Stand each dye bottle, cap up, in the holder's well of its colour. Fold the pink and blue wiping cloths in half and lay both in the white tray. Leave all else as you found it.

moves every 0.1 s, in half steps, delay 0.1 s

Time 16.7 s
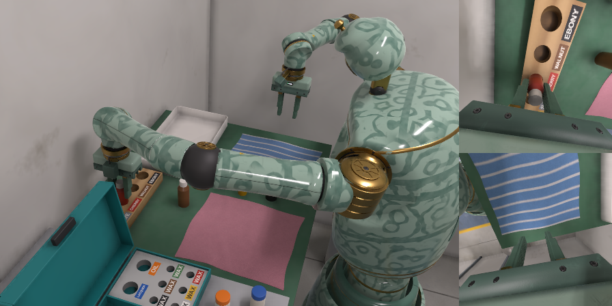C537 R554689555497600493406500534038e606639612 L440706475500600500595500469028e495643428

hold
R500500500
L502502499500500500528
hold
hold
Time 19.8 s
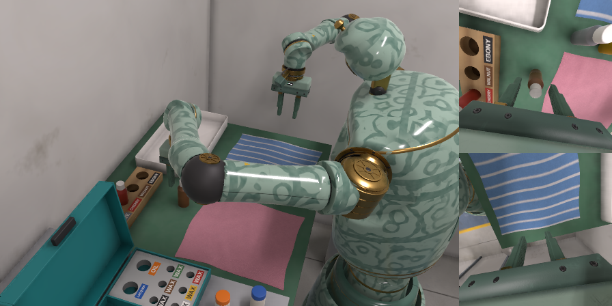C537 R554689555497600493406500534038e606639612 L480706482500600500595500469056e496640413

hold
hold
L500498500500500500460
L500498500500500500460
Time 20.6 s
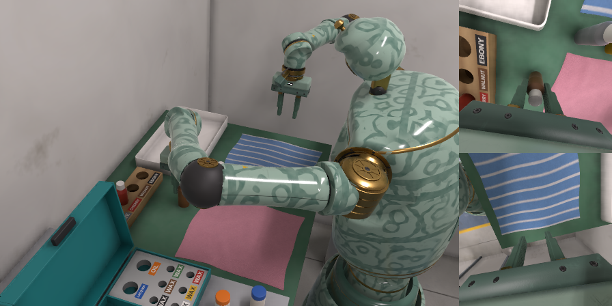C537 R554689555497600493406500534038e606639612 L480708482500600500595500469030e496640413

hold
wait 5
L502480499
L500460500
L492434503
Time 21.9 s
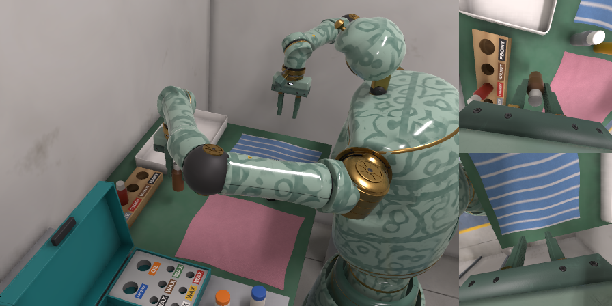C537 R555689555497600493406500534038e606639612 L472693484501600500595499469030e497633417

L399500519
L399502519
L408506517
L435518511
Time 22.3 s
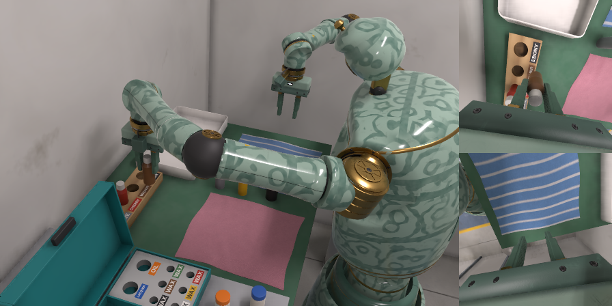C537 R554689555497600493406500534038e606639612 L452693488502600500595498469030e496635433

L463528506
L484522501
hold
hold
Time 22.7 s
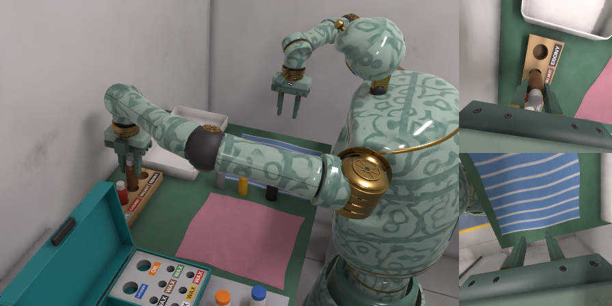C537 R554689555497600493406500534038e606639612 L445697489501600500595499469030e496639438

hold
L502508499
L502518499
L502528499
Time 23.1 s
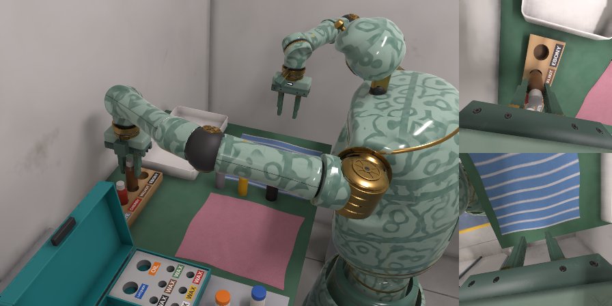C537 R554689555497600493406500534038e606639612 L445699489500600500595500469030e496640438

L502530499
L502532499
L502528499
L502518499
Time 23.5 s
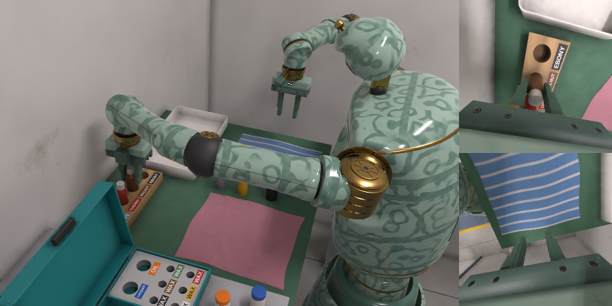C537 R554689555497600492406500534038e606639612 L445706489500600500595500469030e495643438

hold
hold
hold
L502504499500500500528
hold
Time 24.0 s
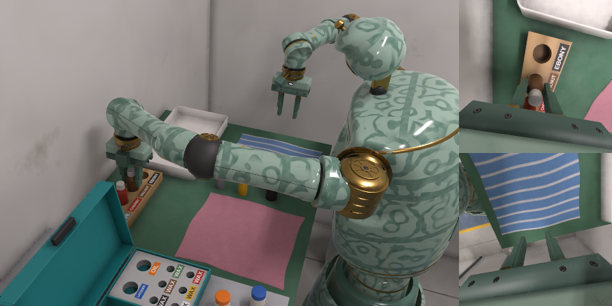C537 R554689555497600493406500534038e606639612 L445706489500600500595500469030e495644437

hold
L501498502
hold
hold
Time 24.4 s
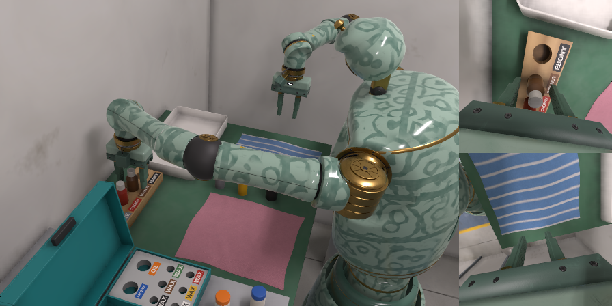C537 R554689555497600493406500534038e606639612 L445707489500600500595500469058e495644438

hold
L502478499
L502454499500500500494
L509426499498500501500
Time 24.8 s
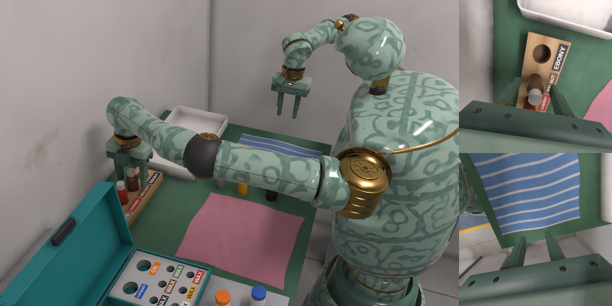C537 R554689555497600493406500534038e606639612 L445702489500600500595500469052e496642437

L523416501
L556436503494500502500
L588466505489500502500
L605490505488500504500
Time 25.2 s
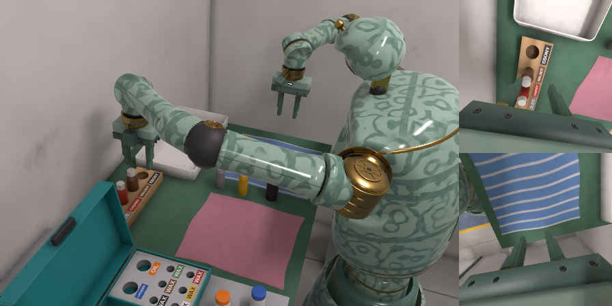C537 R554689555497600492406500534038e606639612 L455690490498600496595500469052e497632432

L608498506489500502500
L609502507489500502500
L612502508487500502500
L611502506487500502500
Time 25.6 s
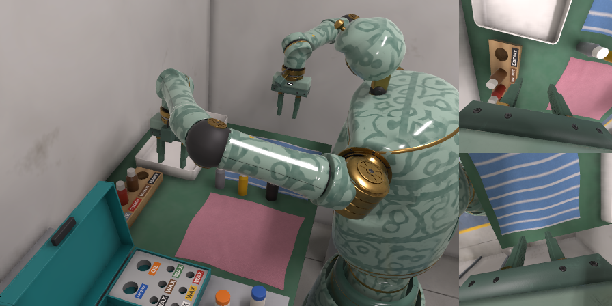C537 R554689555498600492406500534038e606639612 L478690491495599487595501469052e498627428

L612502508489500502500
L614502507489500502500
L612502508487500502500
L612502508487498502500
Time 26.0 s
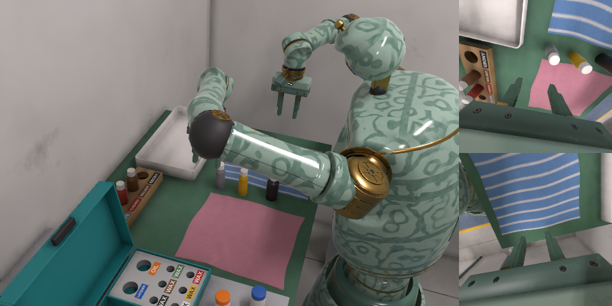C537 R554689555498600493406500534038e606639612 L500690492492597479595501468052e499624432

L608502508489498502500
L588502505491500501500
L563502503493500500500
L536502502
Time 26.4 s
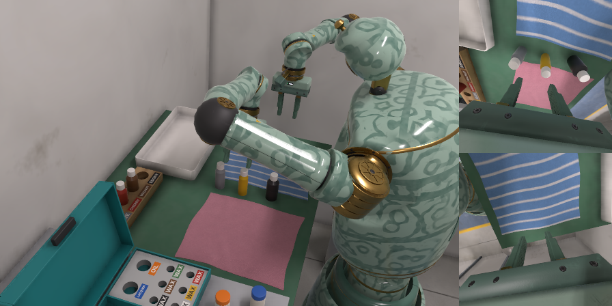C537 R554689555497600493406500534038e606639612 L518691493490596472595501469052e501623441

hold
hold
hold
hold
L502518499
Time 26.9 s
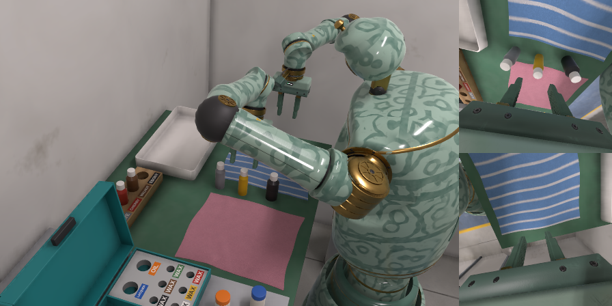C537 R554689555497600493406500534038e606639612 L520691493491595472595500469052e501623442

L502538496
L502556496
L501562497
L502558499
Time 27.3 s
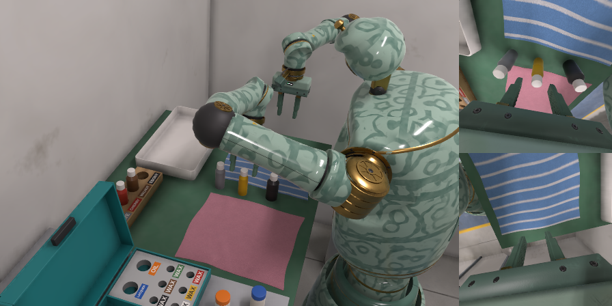C537 R554689555497600493406500534038e606639612 L520701493491595472595500469052e499630443

L502546499
L502526499
hold
hold
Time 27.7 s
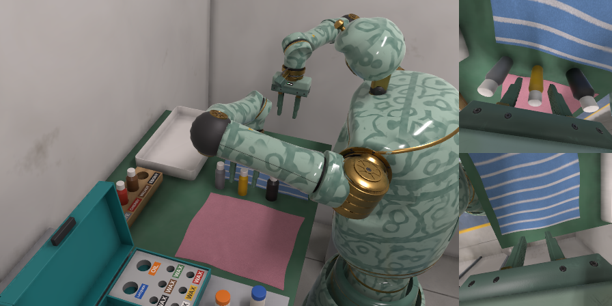C537 R554689555497600493406500534038e606639612 L520708493491595472595500469052e498634444

L500498500500500500460
L500498500500500500460
L500498500500500500469
hold
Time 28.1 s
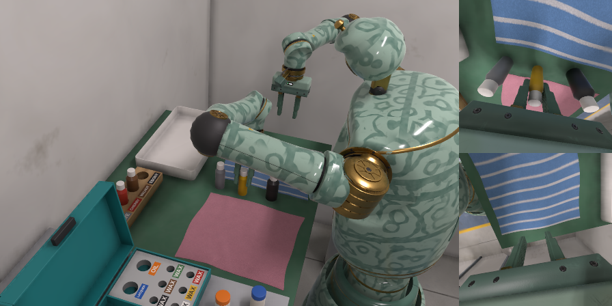C537 R554689555497600493406500534038e606639612 L520708493491596472595500469024e498634444

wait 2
L502478499
L499454498
L487428492
L468420481
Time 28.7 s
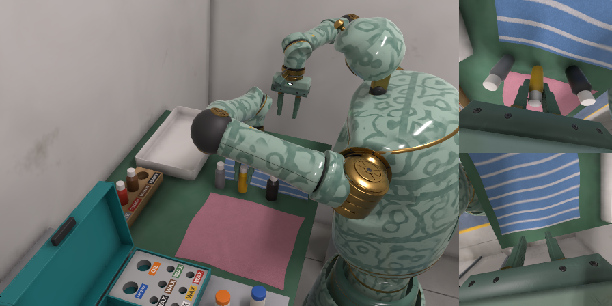C537 R554689555497600492406500534038e606639612 L520702492491596472595500469024e499628442

L437444465
L414476452
L402496446
L400500447
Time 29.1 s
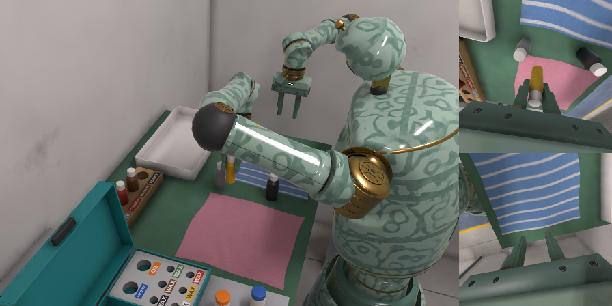C537 R554690555497600492406500534038e606639612 L506692485492596472595499469025e499623429

L399500445
L402500446
L398500444
L401502444
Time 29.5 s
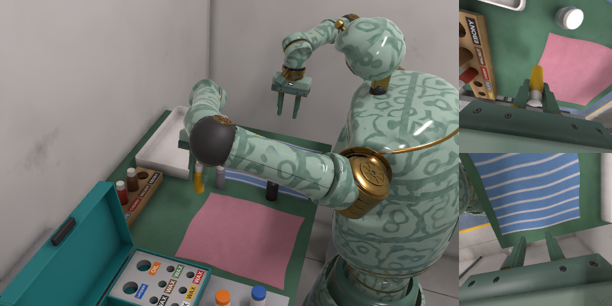C537 R554689555497600492406500534038e606639612 L485692474492596472595499469025e500623419

L399502445
L400500447
L399500445
L401500444
